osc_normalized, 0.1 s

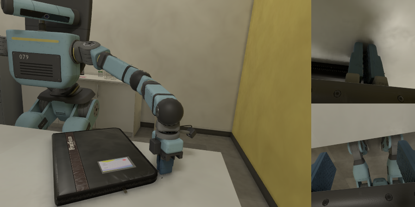R 589 31 287, 0 0 -100, 0 -100 0, 94. L 640 785 14, 0 0 -100, 82 57 0, 6. Camera 1188 813 337, -97 -12 -23, -14 99 7

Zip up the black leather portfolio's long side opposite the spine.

[0.000, 0.000, 0.000, 0.000, 0.000, 0.000, -1.00, 0.000, 0.000, -0.013, 0.000, 0.000, 0.000, 1.00]
